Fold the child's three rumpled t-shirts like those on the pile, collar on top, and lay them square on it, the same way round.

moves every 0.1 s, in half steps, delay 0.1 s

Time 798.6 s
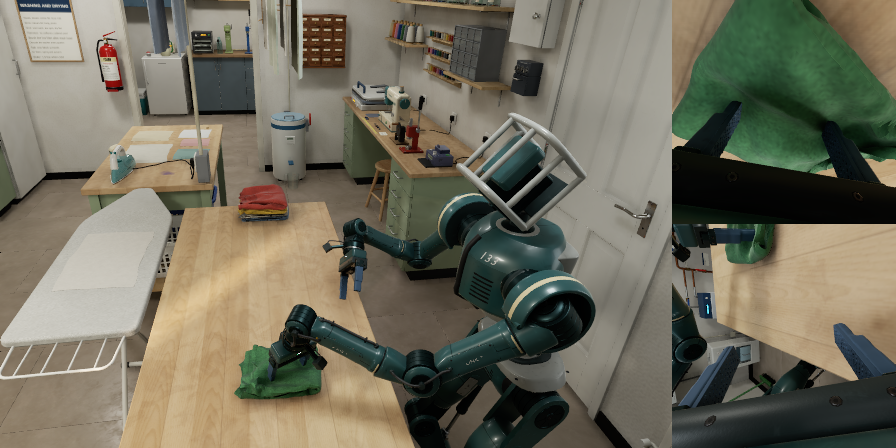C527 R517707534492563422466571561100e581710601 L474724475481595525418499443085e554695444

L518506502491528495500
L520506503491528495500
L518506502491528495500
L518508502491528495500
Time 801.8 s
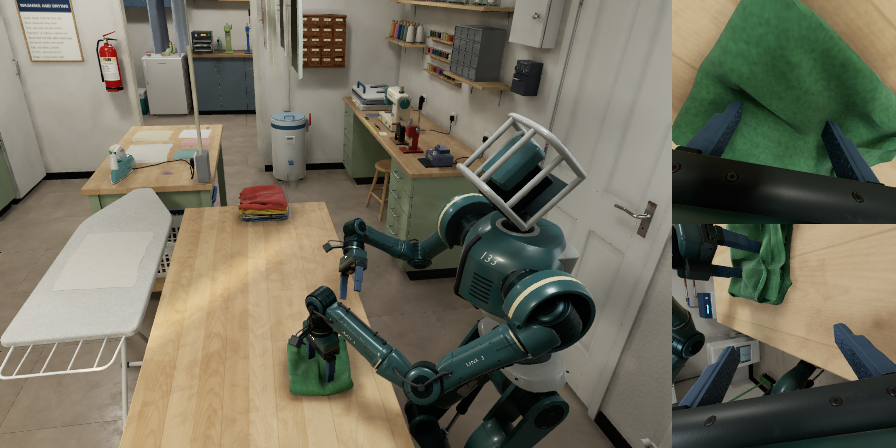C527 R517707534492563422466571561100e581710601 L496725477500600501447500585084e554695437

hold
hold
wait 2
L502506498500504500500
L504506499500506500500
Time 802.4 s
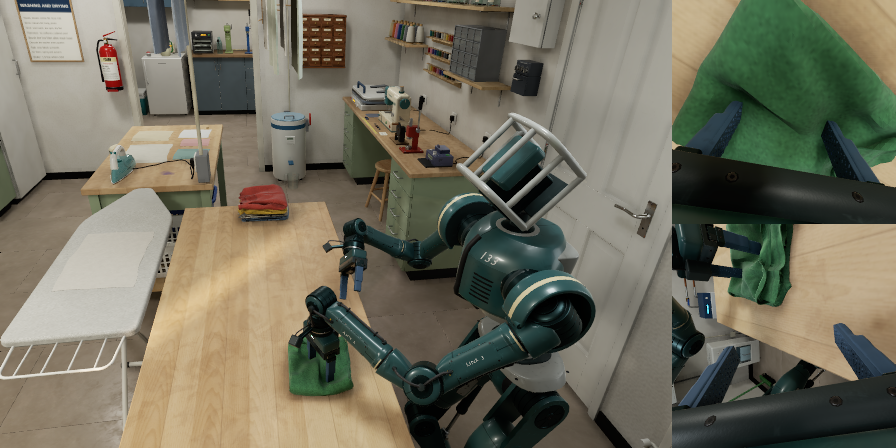C527 R517707534492563422466571561100e581710601 L496725477501600500448500586084e554695437

L506506499498510500500
L508506497498516498500
L510506497498522498500
L512506498500528498500
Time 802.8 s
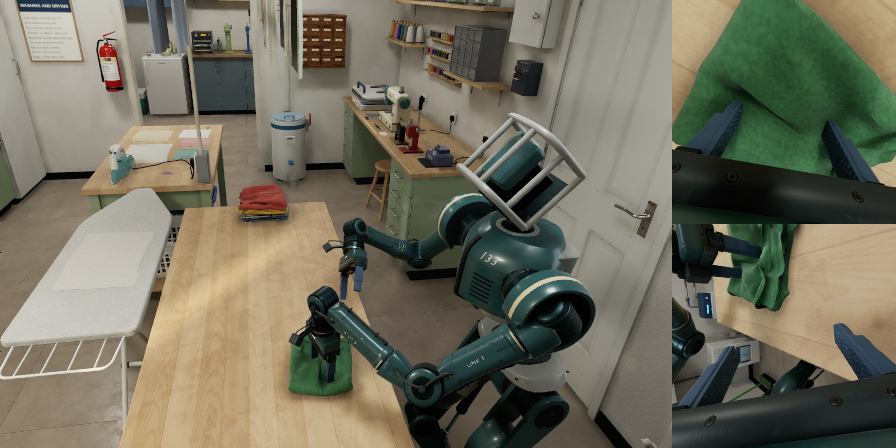C527 R517707534492563422466571561100e581710601 L497725477500600500456500590084e554695436

L512506498500530500500
L512506498500532500500
L512506500498532498500
L512506500498532498500
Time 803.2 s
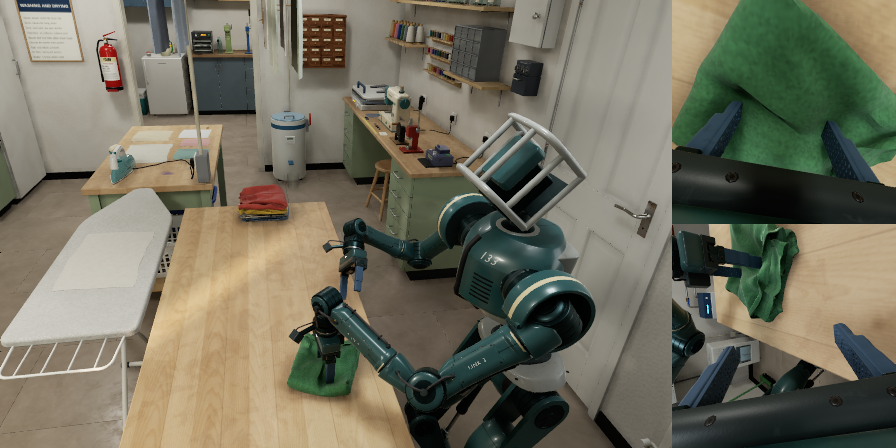C527 R517707534492563422466571561100e581710601 L499725477500600501476499597084e555696434

L512506500498532498500
L512506500500530500500
L512504500500530500500
L512506500498532498500
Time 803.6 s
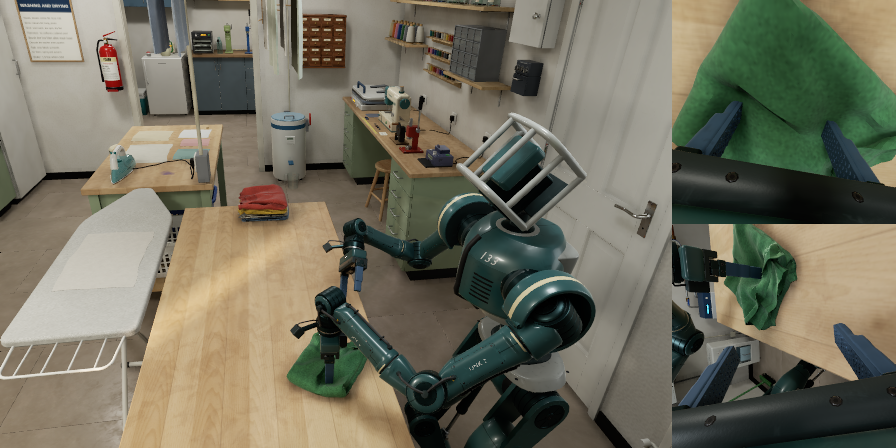C527 R517707534492563422466571561100e581710601 L501725477500600500498500600084e555696432

L512506502498532498500
L512506502500532498500
L512506500500532500500
L512504500498532500500
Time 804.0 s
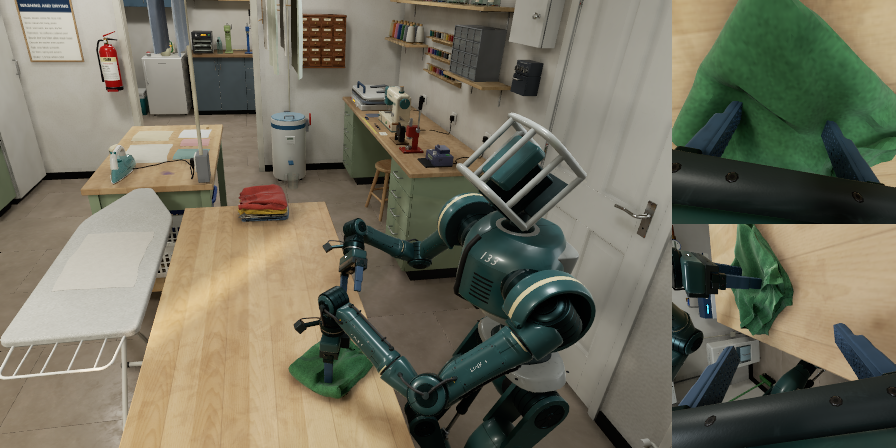C527 R517707534492563422466571561100e581710601 L503725478500600501521499598084e555695430

L514506500498532498500
L514506502500532498500
L514504502500532500500
L516504500498532500500
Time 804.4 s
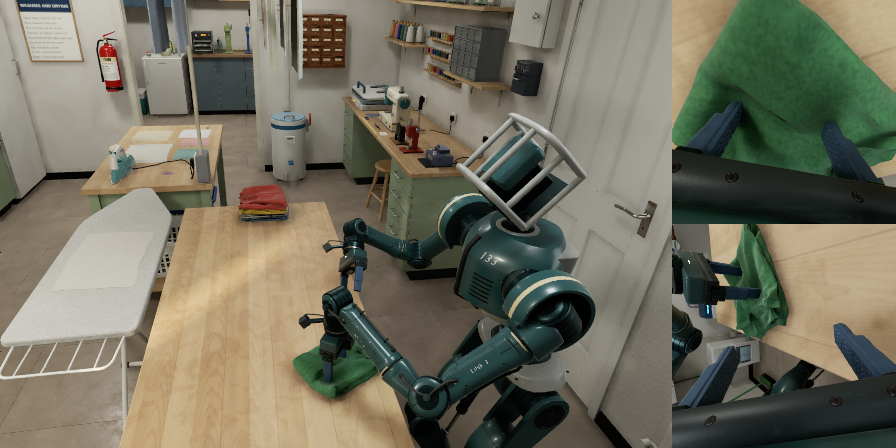C527 R517707534492563422466571561100e581710601 L506725478500600500542500591084e556695428

L518506500498532500500
L518506502500532498500
L522504503500532498500
L524504503498530500500
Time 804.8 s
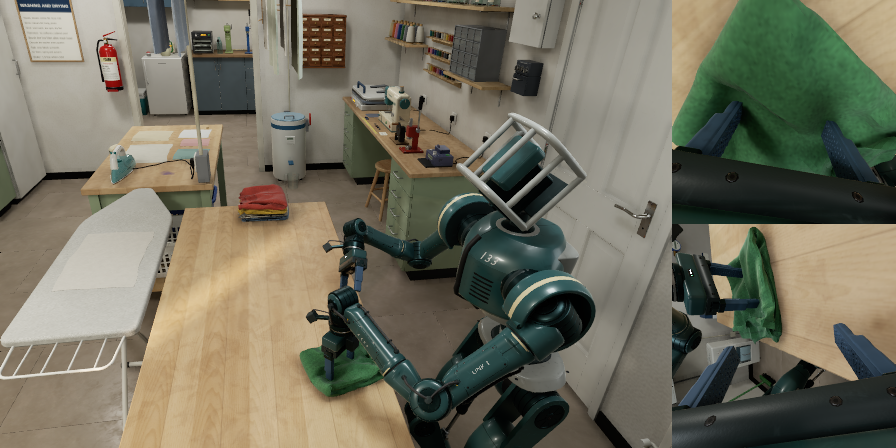C527 R517707534492563422466571561100e581710601 L509725478500600500561500579084e556695426

L528506504498530500500
L530506504500530498500
L530506504500522498500
L526506503
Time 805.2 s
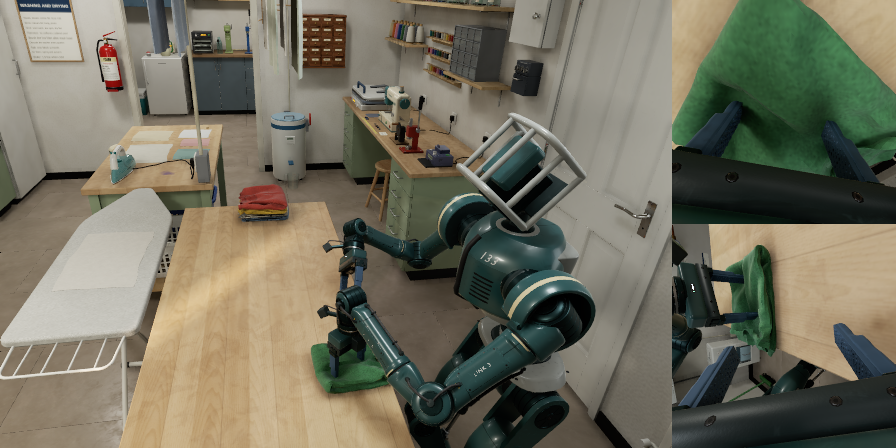C527 R517707534492563422466571561100e581710601 L515725480500600500577500564084e558696423

L520504503498504500500
L514506502
hold
hold
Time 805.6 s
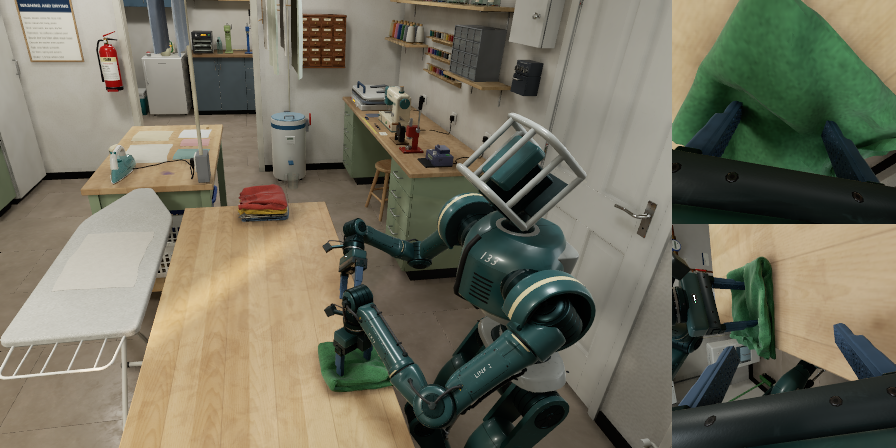C527 R517707534492563422466571561100e581710601 L518725480500600499578500563084e558697423

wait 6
L504504501
L508504501
L512504502
L512506500
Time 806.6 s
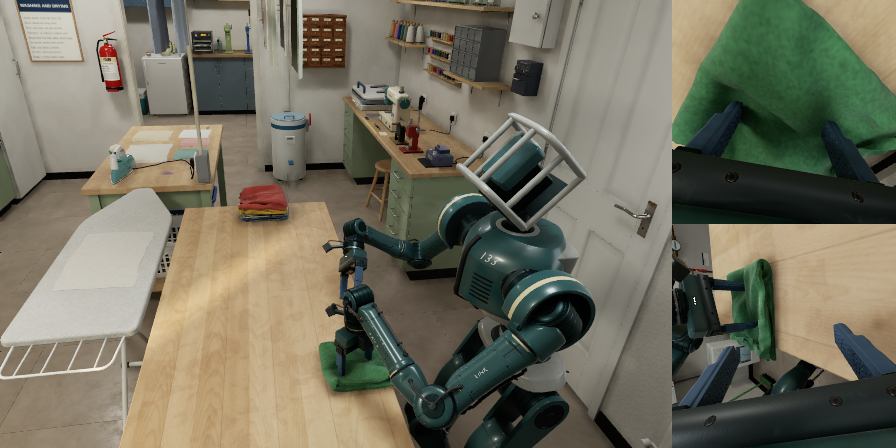C527 R517707534492563422466571561100e581710601 L519725480500600499578500563084e559697423

hold
L504504501
hold
hold
hold
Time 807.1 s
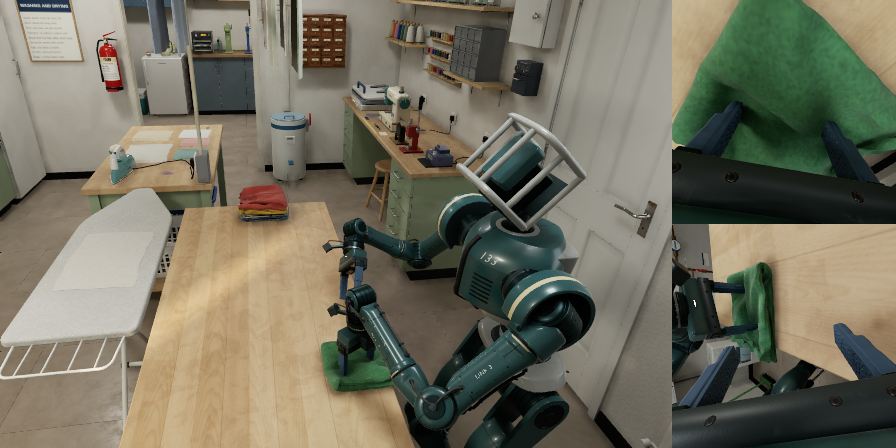C527 R517707534492563422466571561100e581710601 L520725481500600499578500563084e559698423

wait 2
L500498500
L500490500498500498500e488482498
L500476500495500495500e476466497
L500464498493498493500e468450496
R500500500498498500500 L500458500495494491500e468448496
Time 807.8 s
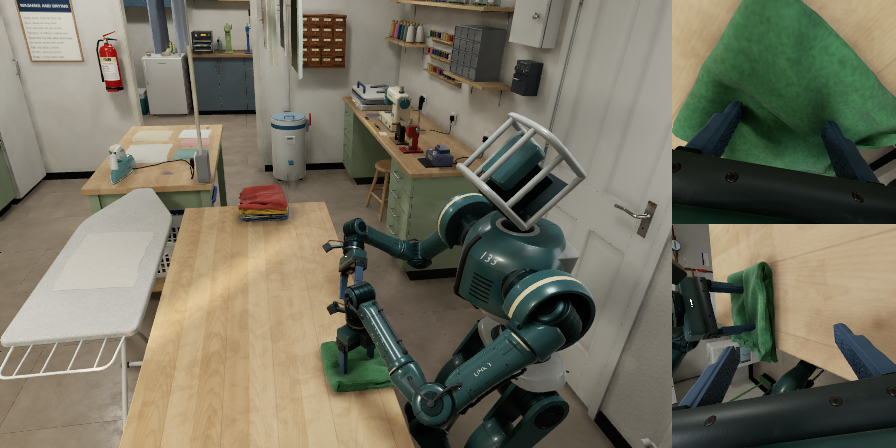C527 R517707534492563422466571561100e581710601 L520722481502600498578500563084e556694422

R500500498 L500458500499488492500e477454491
R500502498 L501470496508480497500e491470477
R502502498500498500500 L501480492516476502500e503482460
R505502495 L506486487520476503500e513490449
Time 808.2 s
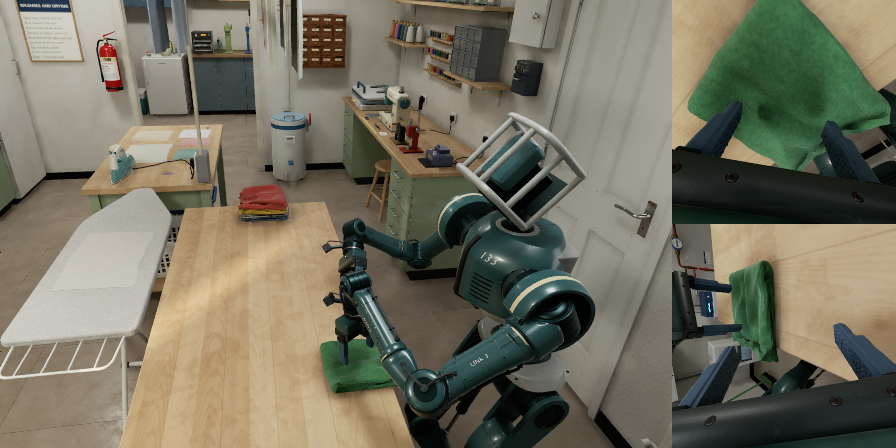C527 R517707534493562422465572560100e581710601 L520714480507600498572496569084e552685420

R503500494500498500500 L506486487520476503500e517492448
R503498492500498500500 L506488483520474503500
R503498492500498500500 L507490481520474503500
R505500491498498500500 L507490477522474503500
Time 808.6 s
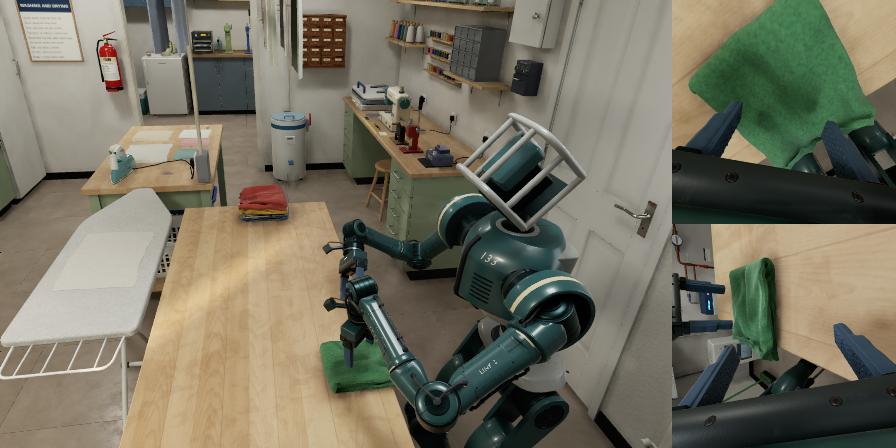C527 R518707533495562422464572559100e580710601 L521711477503599513558487580084e555684409

R507502489498498500500 L510490473520476503500
R509504489500498500500 L510492471520476503500
R509504489500498500500 L510494471520474503500
R509504489 L510494471520474501500
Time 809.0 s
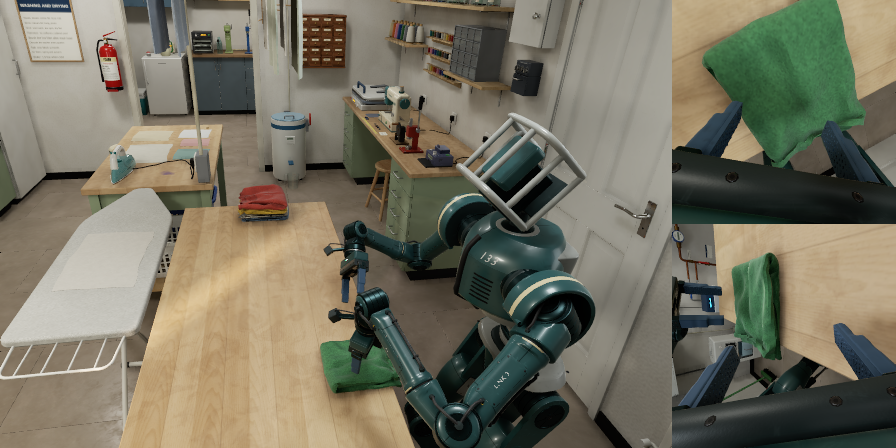C527 R519707531496561421464572559100e581711600 L523709472497596528543476587084e564688400

R509502489500498500500 L512492469520476501500
R512500487500496500500 L512494471520476503500
R512500485 L512494473520474503500
R514500484498498500500 L511496475520474503500
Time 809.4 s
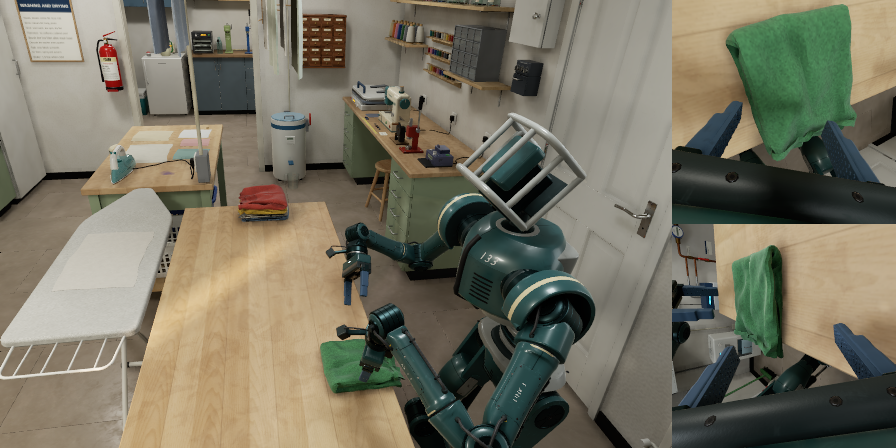C527 R522708528497561421462572558100e581711600 L526708465489591541527463589084e575691391

R516502484498498500500 L511496477520476503500e557502461
R516504484 L512498483520476503500
R514504482500498500500 L513498490520476503500
R521502477498496500500 L521502495522484505500
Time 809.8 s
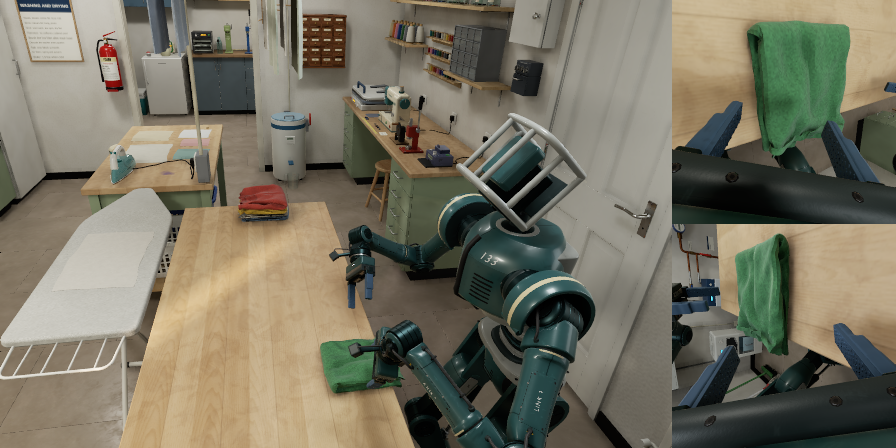C527 R525708525498561421462573557100e583713599 L528707461478583551511451586084e587692383

R530502472 L531504498523494507500
R545506467498498500500 L550508502523502507500
R555508467498498500500 L566512504521506507500
R559510465498498502500 L573516509519508507500
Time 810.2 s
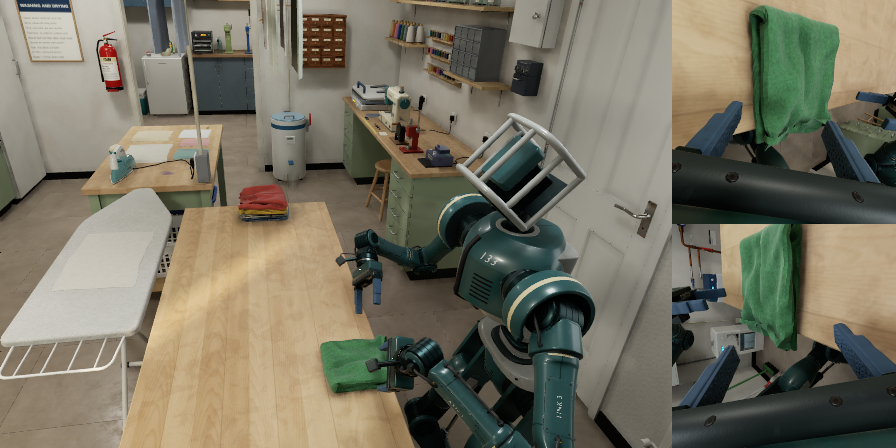C527 R531709519500560420461574555100e586714597 L535708460471573562508438578084e602692377

R557516465496496501500 L571520513519510509500
R548524468494498499500 L561528514521510509500
R538532473492500499500e555514481 L547538510523508509500
R523548479488500500500 L525552511521502507500
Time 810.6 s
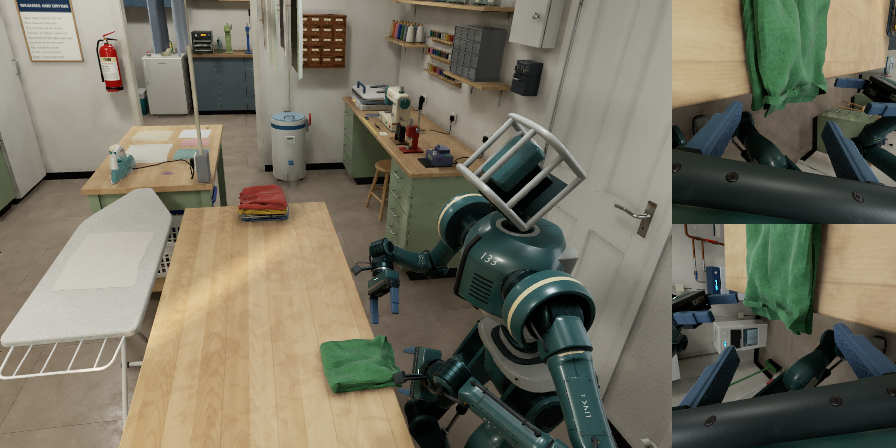C527 R543712512501557418460575552100e595717596 L550712463471561574517428567084e620685372

R512562485486502500500 L508562513517496506500
R505560493488504500500 L500558514514496504500
R503546494492504501500 L499544510508498503500
R502532498494502499500 L499530506504498502500
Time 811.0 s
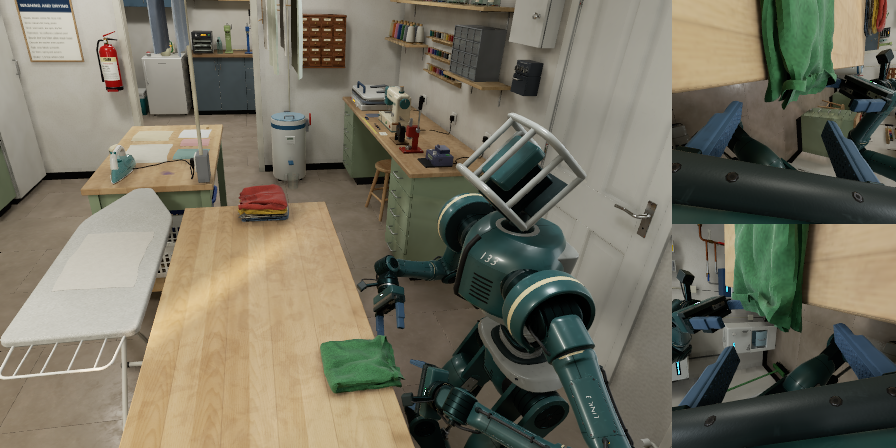C527 R547724509500550413460580546100e608719593 L553724465468549581521420557084e628688374

R500520500 L500520502
R500510500 L500510500502500500500
hold
L500500500
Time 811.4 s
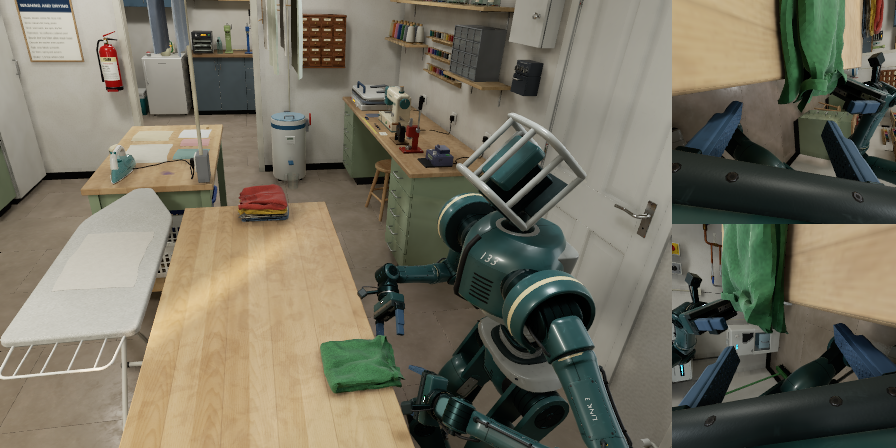C527 R547728508499547412461581544100e611719592 L553728466467547582521419555084e630691376

hold
R500500500500500500490 L500500500500500500505
R500498500500502500500
R498498498498502500500 L498498500500498498500
R497498494498504500500 L496496503502496498500
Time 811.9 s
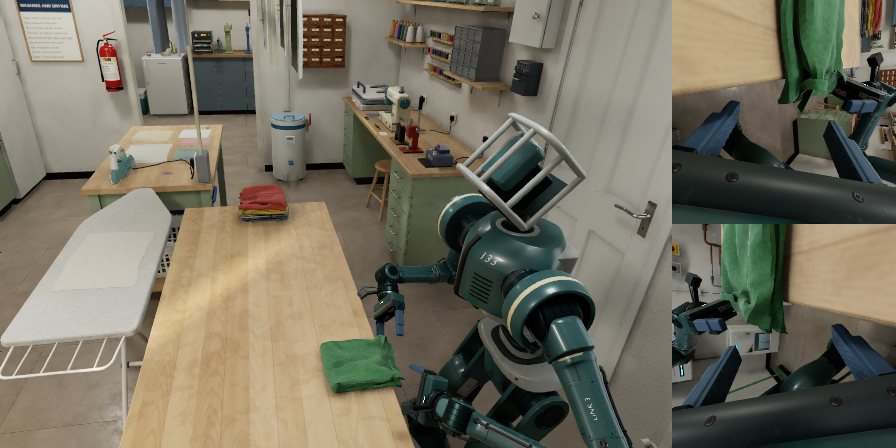C527 R547728508499547412461581544092e611719592 L553728466467547582521419555089e630691376

R495496491498506498500 L493494505502494498500
R495496489498506498500 L495496507502492498500
R496498487496506499500 L495496509502492500500
R496498487496508498500 L493498509504492501500
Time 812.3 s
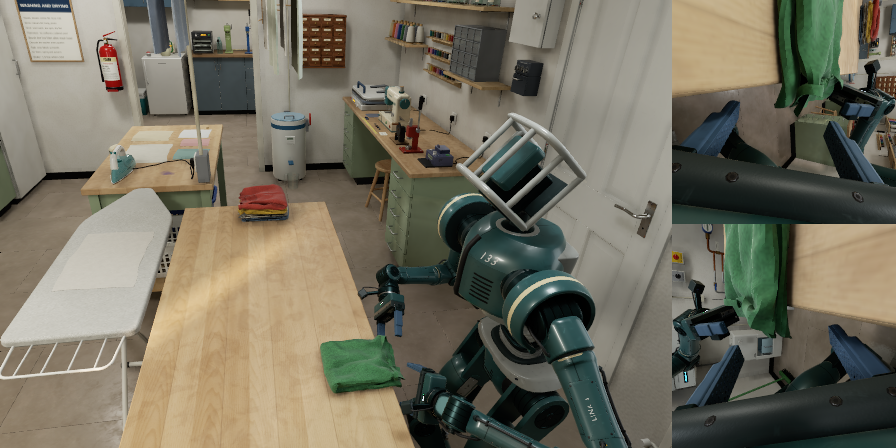C527 R546728506496546411464582544090e612720590 L551727467464546581518418554089e630692376

R497498490498508498500 L493498509504494499500
R497498490 L493498509502494498500
R498498488498504500500 L493498509
R498498488498506498500 L495498509502496500500
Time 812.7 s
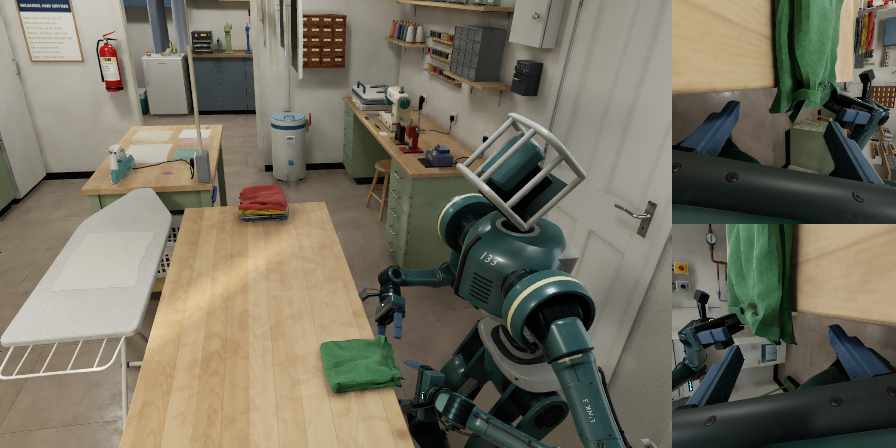C527 R545727504492545411466583545090e613721588 L550727469460544580515417553089e630695378

R500498488 L495500509502496498500
R500498488498504500500 L496500512502496498500
R499500490498504500500 L494500511500496500500
R499500490 L496500512500496500500
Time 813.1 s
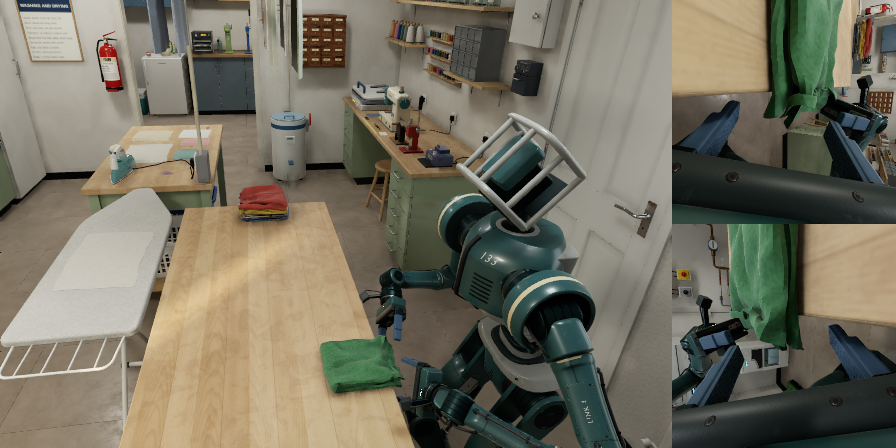C527 R545727501490544411469584545090e614722586 L549727471458544580513416553089e630698380

R500498488500502498500 L496498512502496498500
R500500488498504498500e504506482 L496498512
R500500488 L497500510500498500500
R499502490500502500500 L497500510500496500500
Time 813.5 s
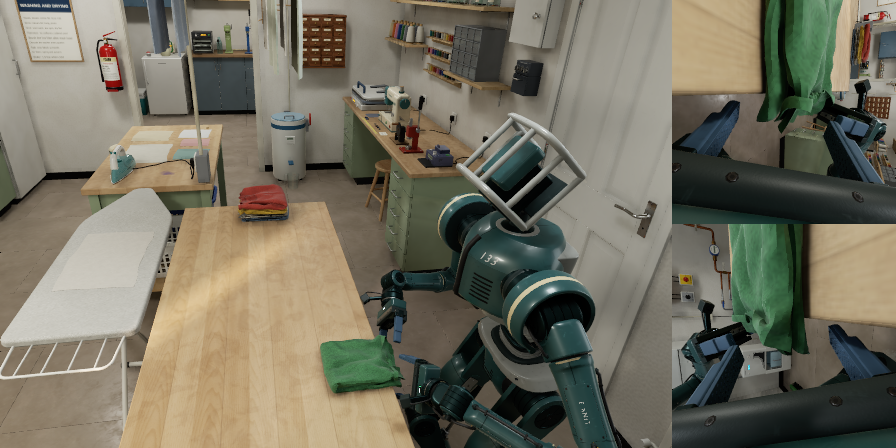C527 R545727499488543411471584545090e614722583 L548727474457543579511415552089e630701383

R499500490500504500500 L496500512
R499500490 L496500512502498498500
R502500488498502498500 L497500510502498498500
R501500490498502498500 L497500508500498500500
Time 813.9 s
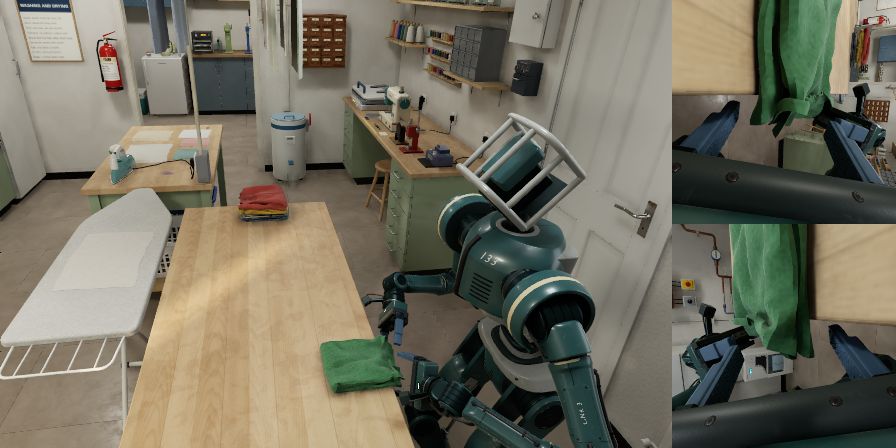C527 R545727496486543411472585545090e615723581 L547727476455543578509415552089e630704386

R501500492 L497500508500498500500
R501500496500502500500 L497500506
hold
L500500500
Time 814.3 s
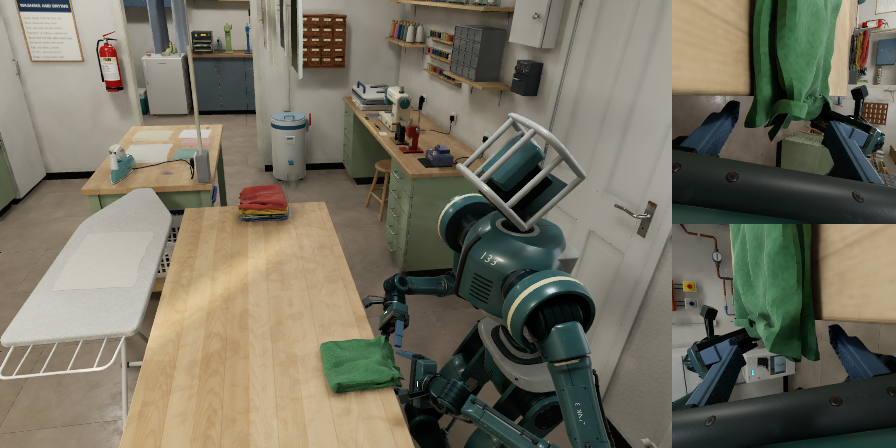C527 R545727495486542411473585545090e616724580 L547727478454543578508415552089e630706388

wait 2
R500500500500500500460 L500500500500500500460
R498500502500500498460 L500500500500498500460
R498500504501500496460 L500502498502498498460
R495498505501502496460 L499502494502498496460
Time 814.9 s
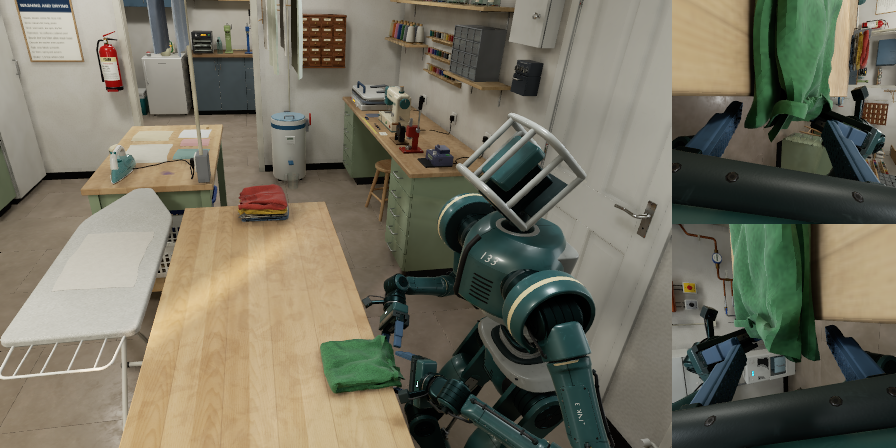C527 R545727495486543411474585545080e616724579 L547727478454543578508415552080e630706388

R495498505501504494460 L499502492503498494460
R493500505501504492460 L499502492503496492460
R493502507499504492460 L499502492503496492460
R493502507499502492460 L497500492503496492460
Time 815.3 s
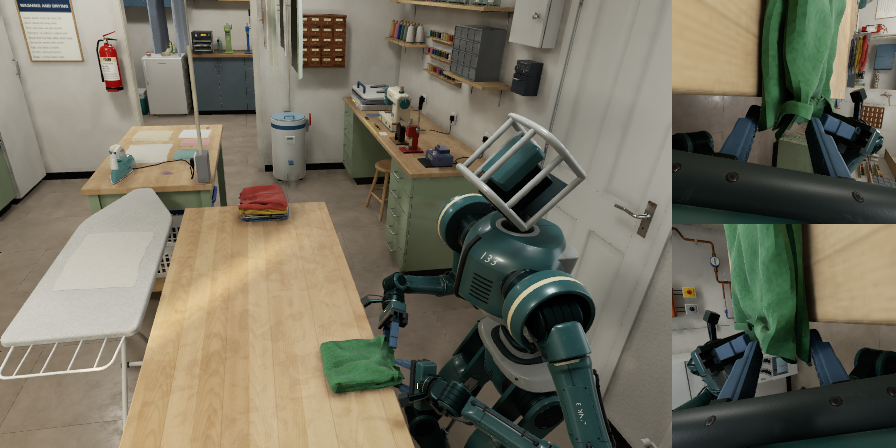C527 R544727496486544411479586546044e615724580 L546727476454543578504413550044e630705387

R495500505501502492465 L497500492503496494465
R496498503501502494500 L499500494501496496500
R496498503501502496500 L499500496501498496500
R498500502 L500500498
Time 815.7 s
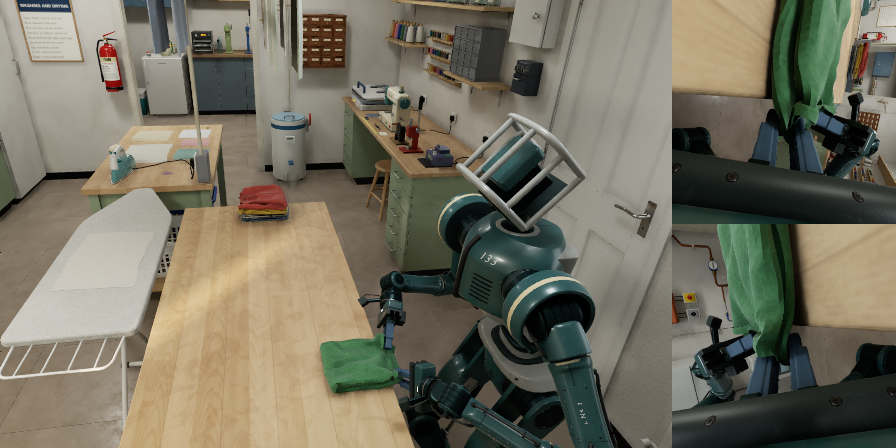C527 R543727497486545412484587547008e613724580 L546727475454544577499413549008e631705386

hold
hold
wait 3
R500498500500502498500 L500498500500498498500
R500494500501504494500 L500496500501496496500
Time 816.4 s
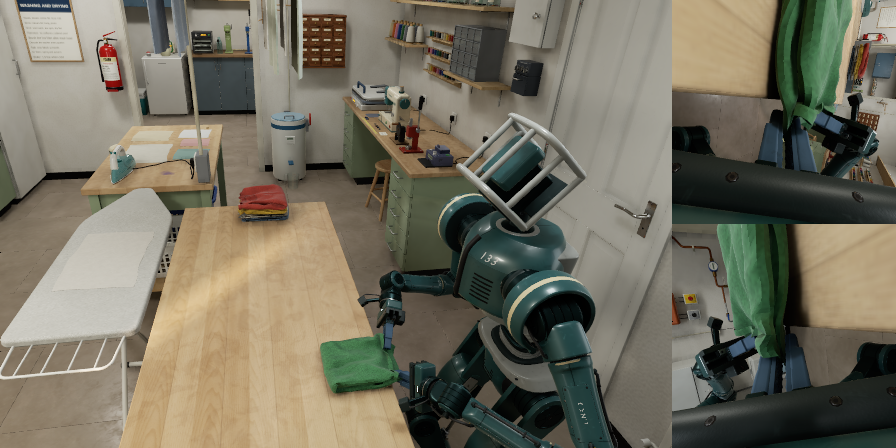C527 R543727497487545412485587546006e613724580 L546727474454544577498412548005e631705386

R502488500501506490500 L500488500503494492500
R502484500500508488500 L500478502504492486500
R502476500500512484500 L500470502504490482500
R502468500499514478500 L500466502507488479500
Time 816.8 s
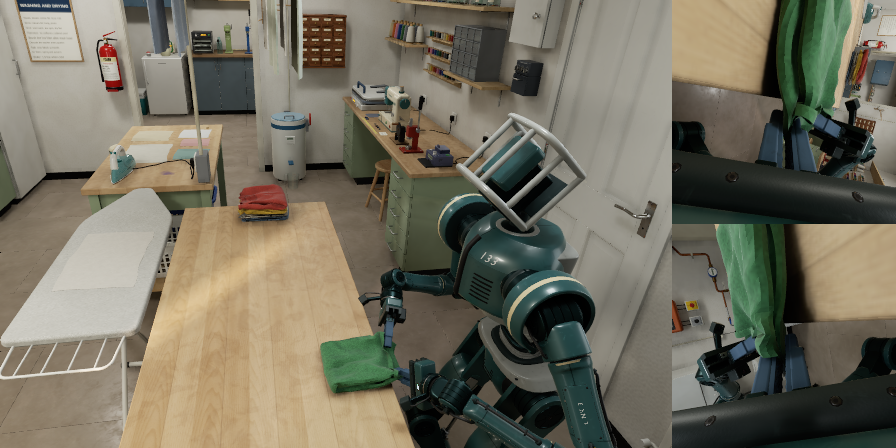C527 R543724497486546412492588547006e613724579 L546725475454545576490412546005e631706387

R500466498497514475500 L498462500511486479500
R496470498497514475500 L496462499513486479500
R492470499495514475500e481508475 L492464497513486479500
R488468500495514475500 L488466498513486477500
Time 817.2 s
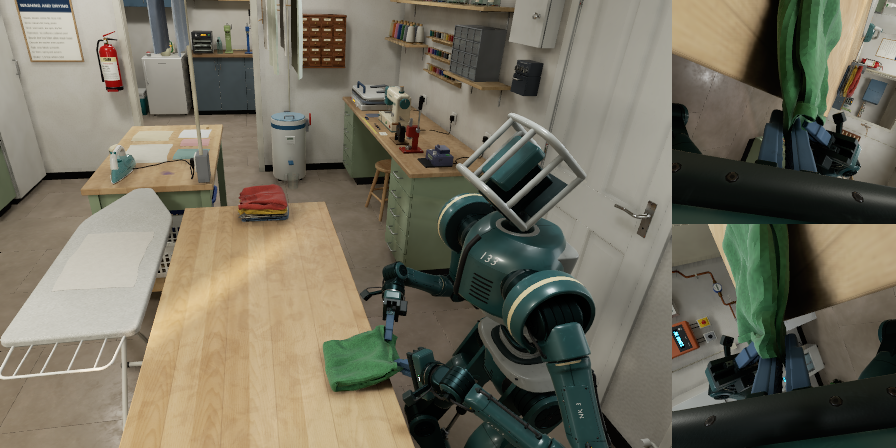C527 R543718497485547413512588546006e611726575 L546717475453547575473412538005e630708390

R486466500495512477500 L486466498513488477500
R484466498495512477500 L484466500513488479500
R482466496495514475500 L482468498513486479500
R480466495495514475500 L480468497513486479500
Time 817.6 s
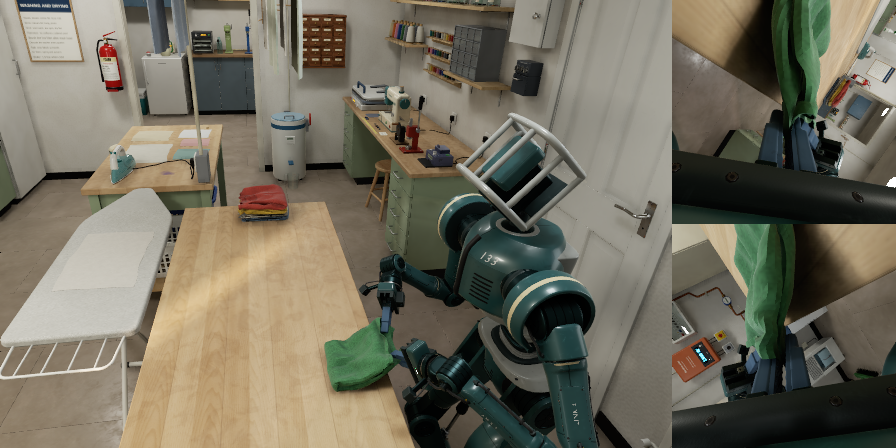C527 R540711496485547413531586541006e604727571 L543710474454547575456414527005e625711392

R480466495495514475500 L480468497513486479500
R480466497495514475500 L478466497513486479500
R480464497495512475500 L478466495513488477500
R478464497495512475500e453496470 L478466495513488477500
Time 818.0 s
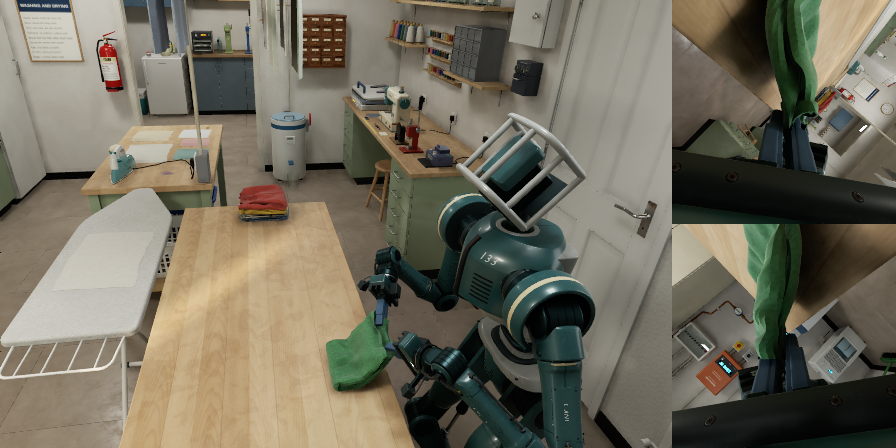C527 R536703495485547413551579534006e595728565 L539703474453547575441420513005e618713394

R474464497495514475500 L478464495513486479500
R474462497495514475500 L476460495513486479500
R474462499495512475500 L472458494513488477500
R472460496495512475500e439484490 L471458494513488477500
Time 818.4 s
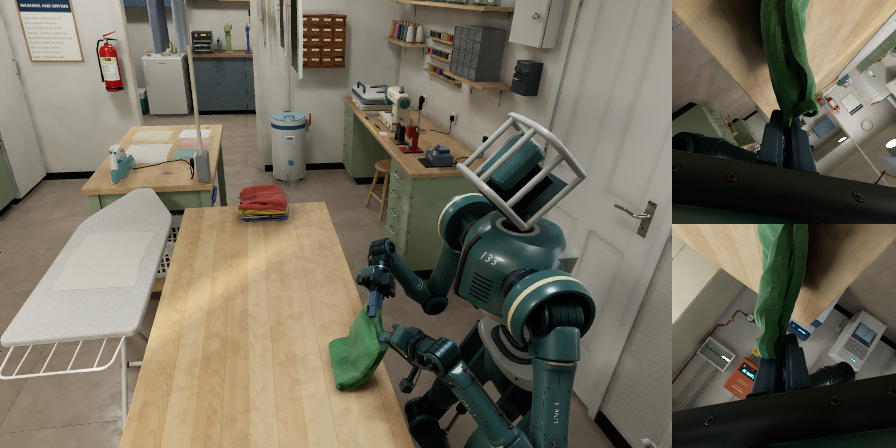C527 R531695494485547413567569526006e585727559 L534695473454547575429430500005e608713396

R470458496497514475500e436480508 L469460492513486479500
R470458496497514475500e435476518 L469462492513486479500
R470460498495512475500e439474518 L471462494513488477500
R468460498495512475500e443472521 L470460496513488477500
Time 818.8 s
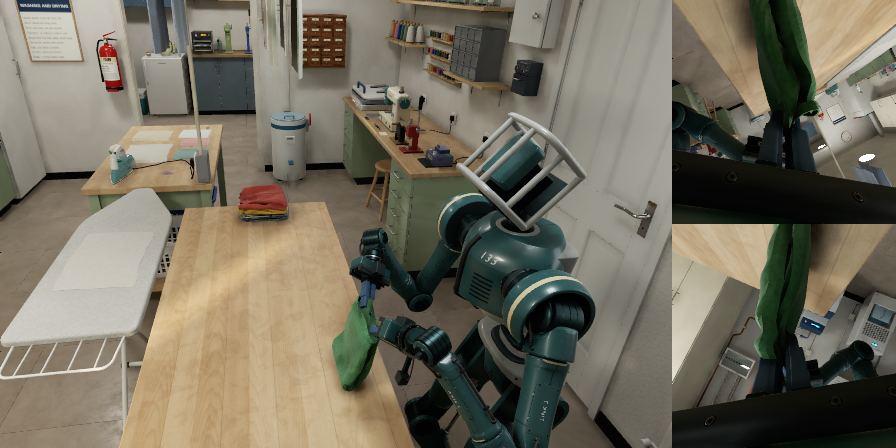C527 R524686493486547413581557518006e571723559 L528687472454546576419442487005e597712398

R468460498495514475500e445468517 L471460494511486479500
R468460496495514475500 L472460494511486479500
R471462494495512475500 L473460492513488477500
R472462494495512475500 L473462492513488477500
